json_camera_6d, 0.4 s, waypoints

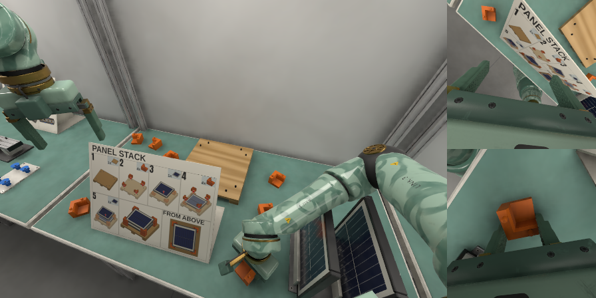R 76 337 523, -1 75 66, -67 -50 55, 49. L -345 -23 412, 0 75 67, 96 -18 20, 110. Base. Camera 618, 0 -75 -66
{"right": {"position": [0.076, 0.337, 0.523], "rotation": [-0.741, 0.439, -0.509, -0.671, -0.496, 0.551], "gripper": 0.049}, "left": {"position": [-0.345, -0.023, 0.412], "rotation": [-0.265, -0.642, 0.720, 0.964, -0.177, 0.197], "gripper": 0.110}, "base": [0.000, 0.000, 0.000]}

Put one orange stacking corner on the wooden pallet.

{"right": {"position": [0.070, 0.219, 0.464], "rotation": [-0.863, 0.329, -0.382, -0.504, -0.580, 0.640], "gripper": 0.039}, "left": {"position": [-0.345, -0.023, 0.412], "rotation": [-0.265, -0.642, 0.720, 0.964, -0.177, 0.197], "gripper": 0.110}, "base": [0.000, 0.000, 0.000]}
